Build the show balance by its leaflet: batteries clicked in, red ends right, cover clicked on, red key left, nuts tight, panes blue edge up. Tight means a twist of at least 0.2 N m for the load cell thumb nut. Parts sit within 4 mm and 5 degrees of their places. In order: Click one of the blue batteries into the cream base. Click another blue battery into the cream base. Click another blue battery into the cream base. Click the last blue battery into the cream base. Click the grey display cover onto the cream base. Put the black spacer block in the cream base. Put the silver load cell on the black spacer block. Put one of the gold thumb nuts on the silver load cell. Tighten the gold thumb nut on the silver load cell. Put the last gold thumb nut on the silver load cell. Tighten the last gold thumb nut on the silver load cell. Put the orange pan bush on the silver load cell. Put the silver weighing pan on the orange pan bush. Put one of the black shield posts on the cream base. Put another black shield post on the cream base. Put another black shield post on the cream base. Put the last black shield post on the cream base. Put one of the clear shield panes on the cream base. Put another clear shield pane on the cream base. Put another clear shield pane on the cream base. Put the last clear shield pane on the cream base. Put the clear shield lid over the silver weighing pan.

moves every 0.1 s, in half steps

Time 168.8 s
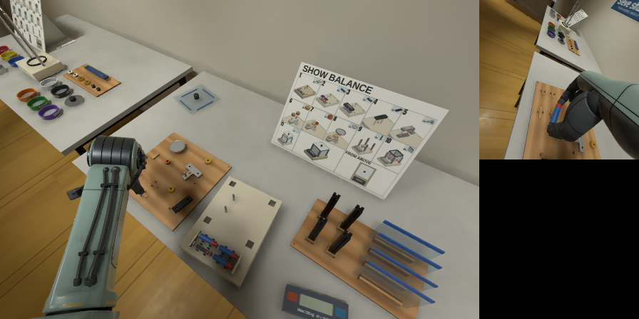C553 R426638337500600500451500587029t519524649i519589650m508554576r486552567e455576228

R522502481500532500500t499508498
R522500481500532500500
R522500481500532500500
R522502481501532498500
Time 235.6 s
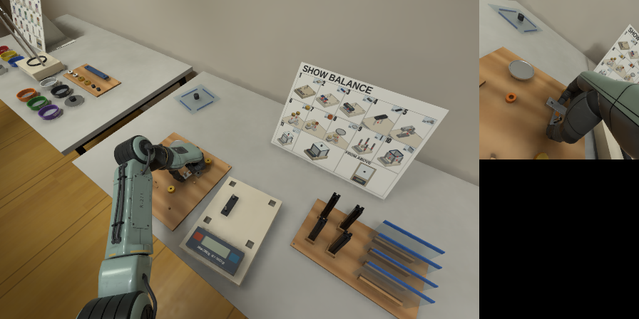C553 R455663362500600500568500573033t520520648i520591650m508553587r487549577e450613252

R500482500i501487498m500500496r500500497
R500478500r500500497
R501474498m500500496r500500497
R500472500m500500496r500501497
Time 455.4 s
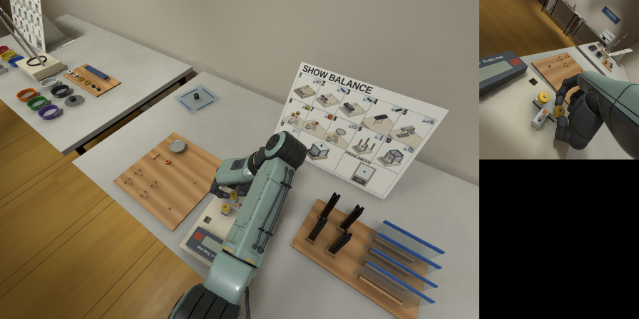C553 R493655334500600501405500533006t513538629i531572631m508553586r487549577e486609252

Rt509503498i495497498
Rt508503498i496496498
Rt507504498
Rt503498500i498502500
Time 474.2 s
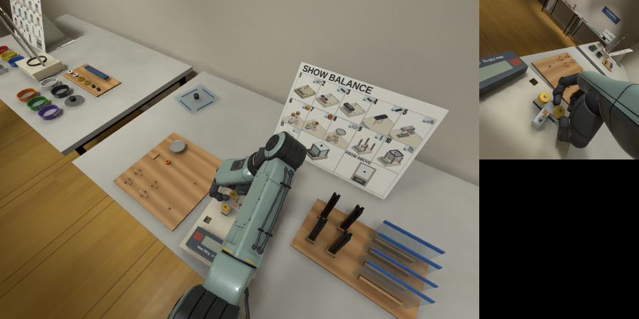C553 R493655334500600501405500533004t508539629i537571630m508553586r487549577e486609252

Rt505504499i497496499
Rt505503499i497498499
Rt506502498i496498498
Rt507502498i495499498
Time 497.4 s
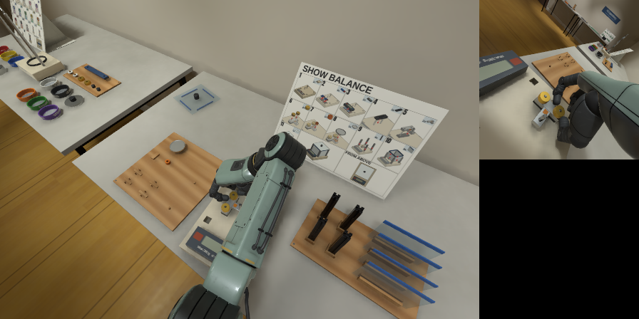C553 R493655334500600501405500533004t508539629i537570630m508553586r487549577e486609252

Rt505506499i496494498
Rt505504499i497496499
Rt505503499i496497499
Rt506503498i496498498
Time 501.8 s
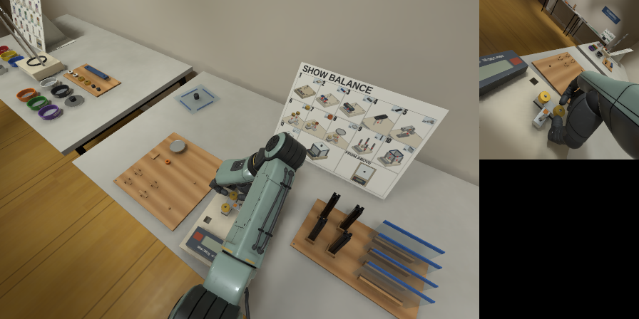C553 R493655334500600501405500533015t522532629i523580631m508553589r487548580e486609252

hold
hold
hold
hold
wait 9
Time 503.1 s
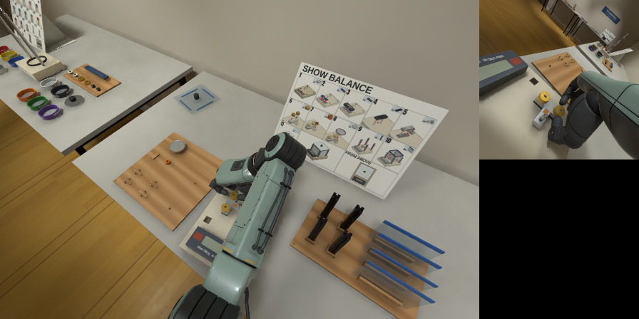C553 R493655334500600501405500533015t522532629i523580631m508553589r487548580e486609252

hold
hold
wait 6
Rt500503500i500498500
Rt500505500i501495500
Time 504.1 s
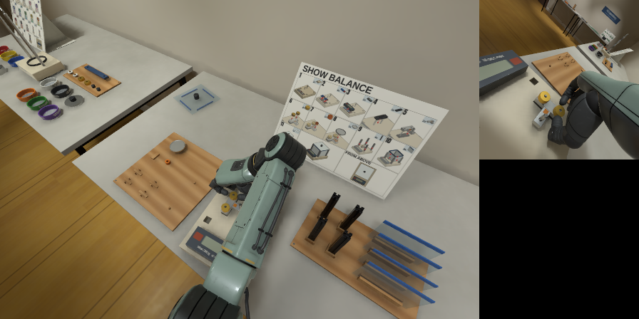C553 R493655334500600501405500533015t522533629i523580631m508553589r487548580e486609252

hold
Rt500499499i501495500
Rt500498499i500495500
Rt500499499i500499500
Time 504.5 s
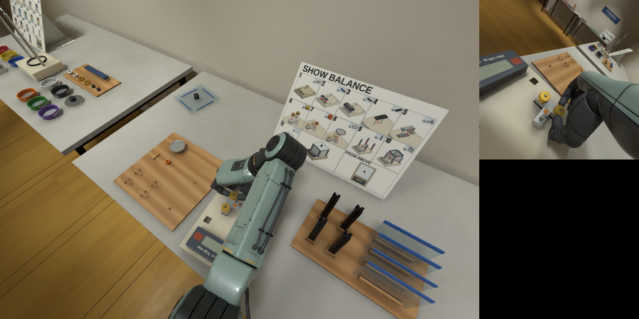C553 R493655334500600501405500533012t522533629i524574631m508553589r487548580e486609252

Rt500503499i500499499m500500499r500500498
Rt500505498i500499498m500500496r500500496
Rt500505499i500497499
Rm500500496r500500496
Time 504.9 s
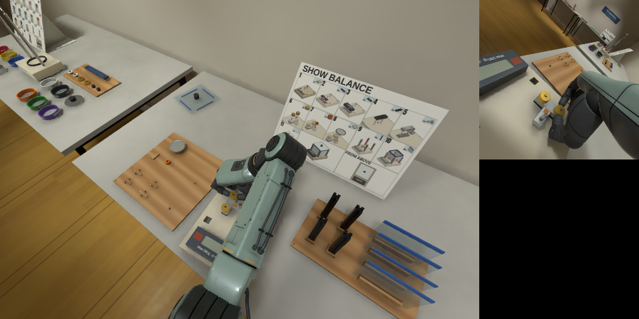C553 R493656334500600501406500533010t522535628i524574630m508553586r487548576e486609252

Rm500500496r500500497
Rm500500496r500500497
Rm500500496r500501497
hold
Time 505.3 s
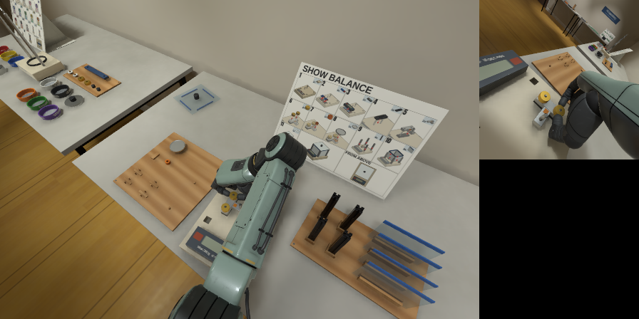C553 R493655334500600501406500533010t522535629i524574631m508553581r487549573e486609252

Ri501496498m500500497r500501497
hold
hold
Rr500501499
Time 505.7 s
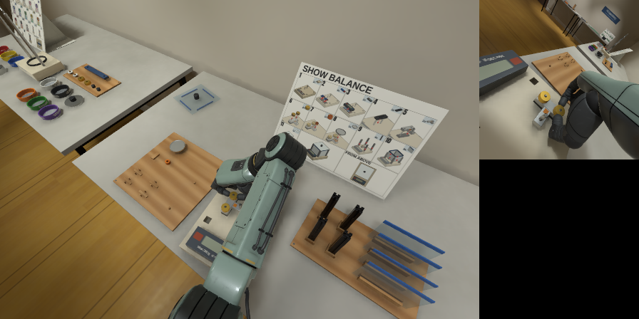C553 R493655334500600501406500533009t522535629i524574630m508553578r487550569e486609252

hold
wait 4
Ri500497499m500500501r500500501
Rt500499500i500503500m500500502r500499502
Rt500497500i501505500m500500503r500499503
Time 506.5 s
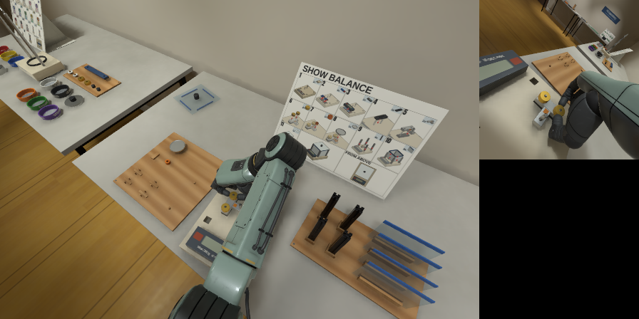C553 R493655334500600501406500533010t522535629i524575631m508553579r487550570e486609252

Rt496498500i505504500m500500504r500499503
Rt490500500i510500500r500500503
Rt486503500i512495500m500500503
Rt488504500i509494500r500500502
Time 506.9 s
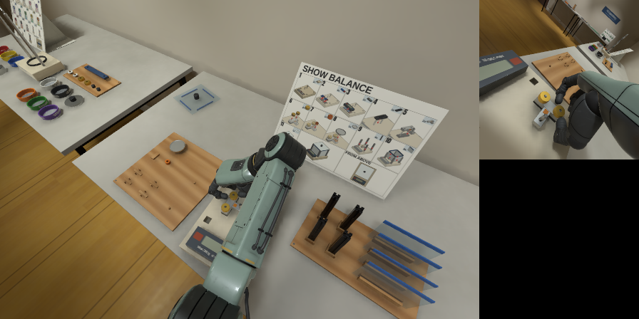C553 R493655334500600501405500533011t510534629i536575631m508553584r487550574e486609252

Rt495505500i504494500m500500502
Rt501507499i499494499
Rt505508499i496493498r500500501
Rt506506499m500500501
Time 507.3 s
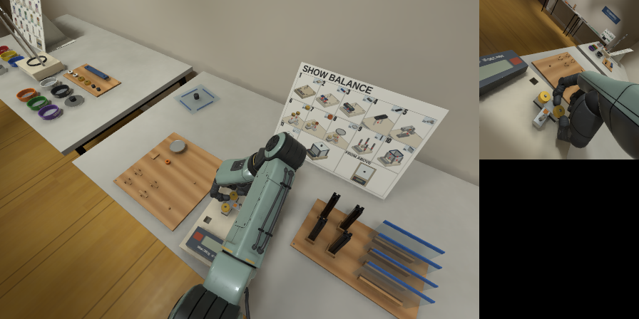C553 R493655334500600501405500533002t509540629i537569630m508553585r487549575e486609252

Rt505503499r500500501
Rt506502499i496497499
Rt507502498i495498498m500500501r500500501
Rt508502499i494499498
Rt509502499i493499498
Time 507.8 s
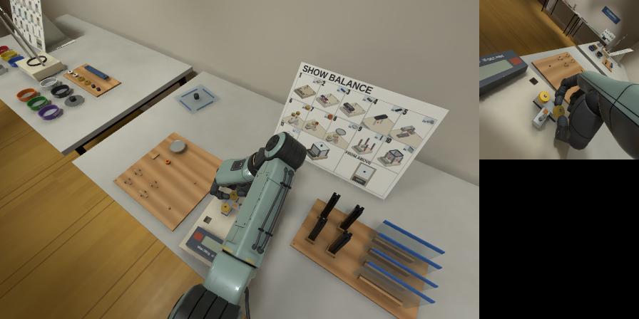C553 R493655334500600500405500533005t513538629i532571631m508553586r487549576e486609252

Rt510503498i494498498
Rt510503498i495497498
Rt508504498i497496498
Rt505498500i498500500
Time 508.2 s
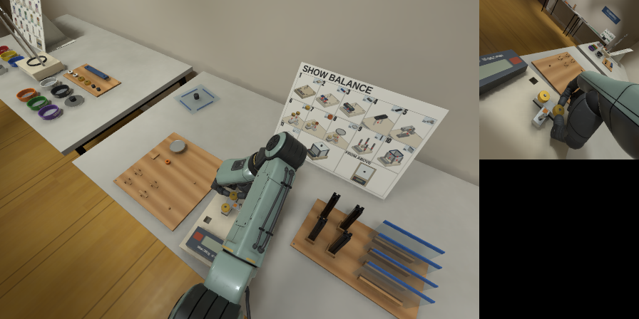C553 R493655334500600500405500533008t520536630i525574631m508553587r487549576e486609252

Rt504498499i499503500
Rt504497499i499505500
Rt500498499i502504500
Rt492500500i507501500
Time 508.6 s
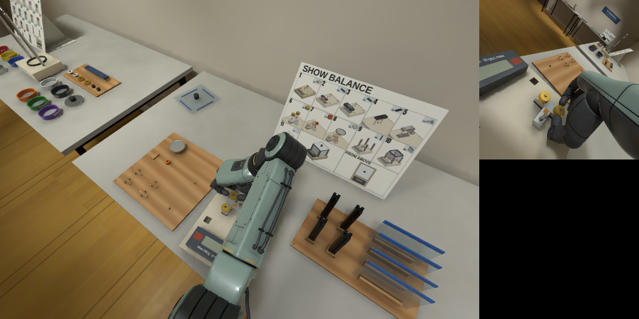C553 R493655334500600500405500533014t524533629i524578631m508553587r487549576e486609252

Rt486502500i512497500
Rt485504500i512494500
Rt491505500i507494500
Rt498506500i501494499
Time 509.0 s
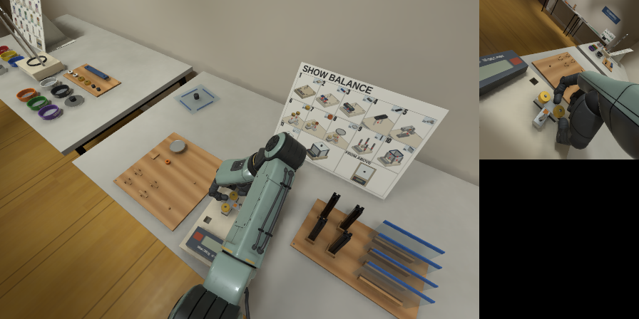C553 R493655334500600501405500533008t507536629i538573631m508553587r487549576e486609252

Rt504507499i497493498
Rt505507499i496493498
Rt505504499i497496499
Rt505503499i496497499
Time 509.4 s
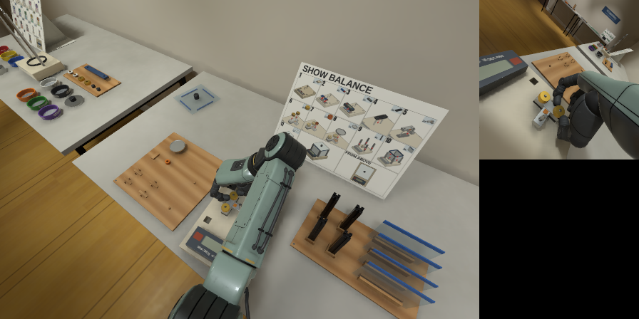C553 R493655334500600501405500533001t509541629i536569630m508553587r487549576e486609252

Rt507502499i496498498
Rt508501499i495498498
Rt510501498i494498498
Rt511502498i494498498
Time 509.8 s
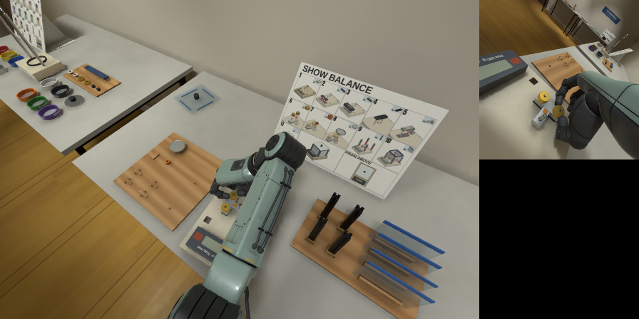C553 R493655334500600500405500532005t513538629i531572631m508553587r487549576e486609252

Rt511503498i494498498
Rt510503498
hold
R498500496500500500500t506498500i498502500
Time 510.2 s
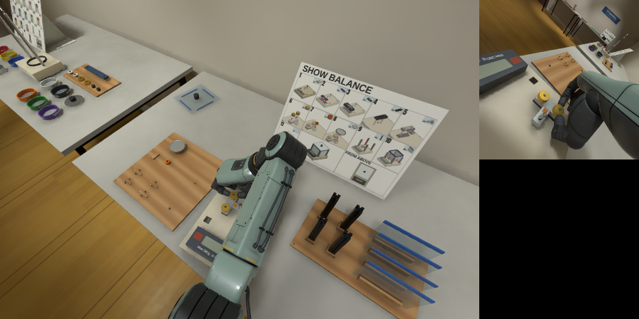C553 R494656334500600500405500532008t519536629i525574631m508553587r487549576e486609252

Rt505496499i498505500
Rt502497500i499505500
Rt495499500i505502500
Rt488501500i511498500
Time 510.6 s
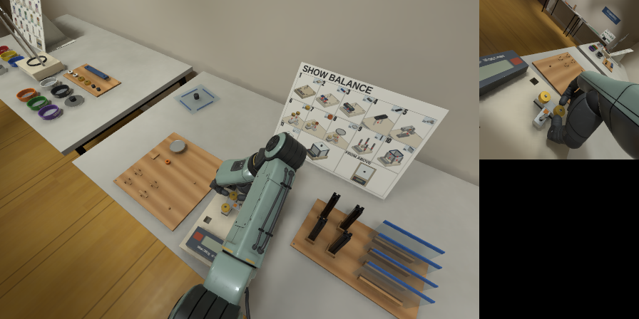C553 R493656334500600500405500532014t522533629i525579631m508553587r487549576e486609252

Rt485503500i514495500
Rt488505500i509494500
Rt495505499i503494499
Rt502507499i498493498
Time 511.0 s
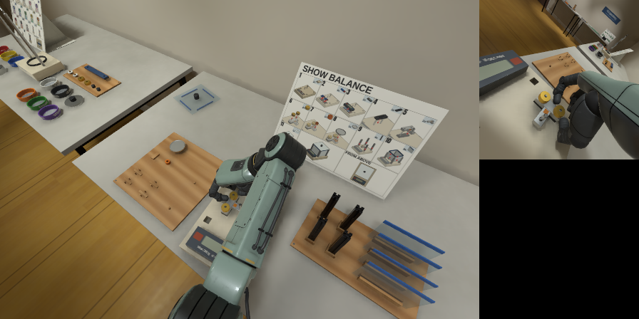C553 R493656334500600500405500532006t507537629i538572631m508553587r487549576e486609252

Rt505507499i496493498
Rt506505500
Rt505503499i497497499
Rt506502499i496498499
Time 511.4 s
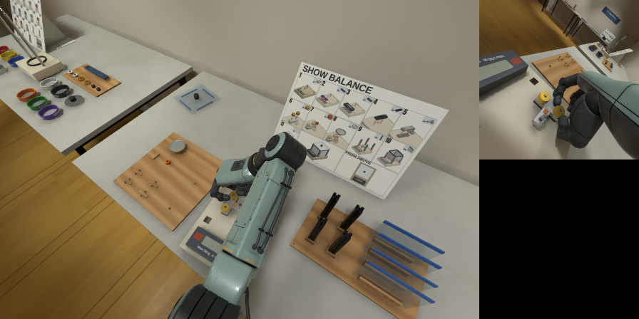C553 R493655334500600500405500532002t510540629i535569630m508553587r487549576e486609252

Rt507501498i495498498
Rt509501499i494499498
Rt510501499i493498498
Rt511502499i494498498
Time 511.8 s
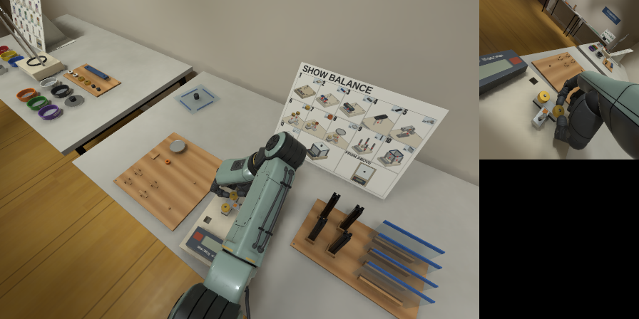C553 R493656334500600501405500532005t513538629i529572631m508553587r487549576e486609252

Rt511502498i495497498
Rt510503498
Rt508502499i499497499
Rt507499499i500501499
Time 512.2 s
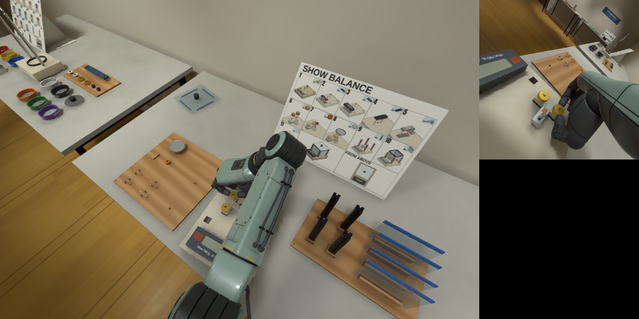C553 R493656334500600500405500532007t518537629i524573630m508553587r487549576e486609253

Rt506496500i499505500
Rt506496500i499505500
Rt502498500
Rt500499500
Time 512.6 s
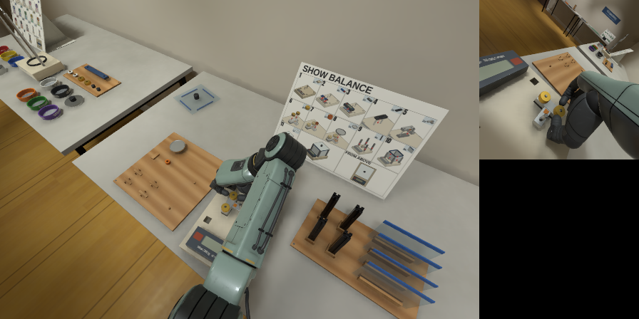C553 R493655334500600500405500532014t524533629i523578630m508553587r487549576e486609252

Rt499500500i501501500
hold
Ri500501500m500500501r500500501
Rt499499500i499501500m500500502r500499503
Ri499502500m499500503r500499503
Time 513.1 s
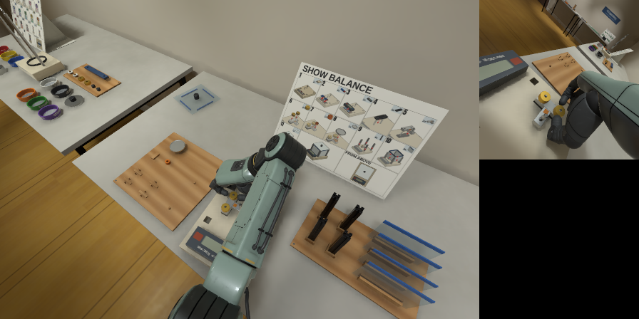C553 R493656334500600500405500532015t523532629i523579630m508553587r487549578e486609252

hold
R500500500500496500500
R500498500499494502500
R500498500501490503500
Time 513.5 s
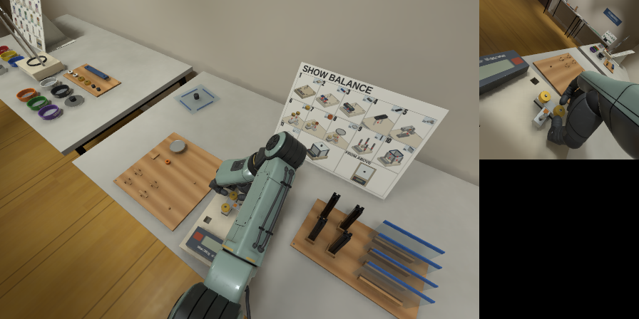C553 R493655334499600500405499530016t523532629i523581630m507553590r487548580e486608253

R500500500501488503500
R500502500501484503500
R500500500501480503500
R500498500501480503500
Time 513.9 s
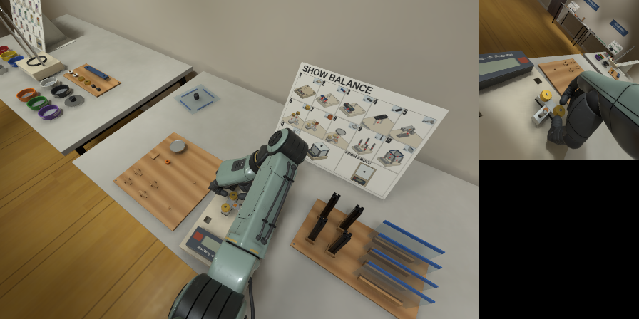C553 R493655334497600501402497518016t523532629i523581630m507553590r487548580e488606256

R500500500501482503500
R500500500502484501500
R500500500500486500500
R500500500499488502500
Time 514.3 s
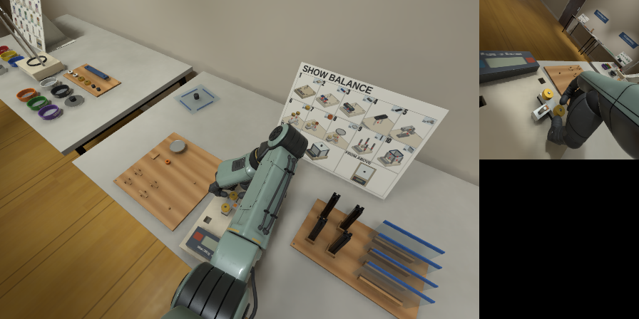C553 R493656334496600501400496507016t523532629i523581630m507553590r487548580e489603259

R500498500499492502500
hold
hold
Rt500502500i500498500
Rt500506499i501495500
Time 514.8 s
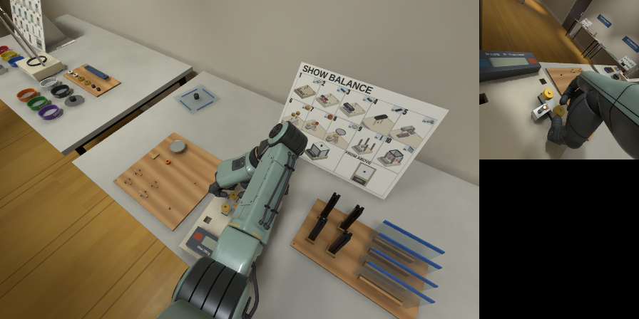C553 R493655334495600500400495502016t523532629i523581630m507553590r487548580e489601261

hold
Rt499499500i500495500
Rt500498500i500495500
Ri500499500
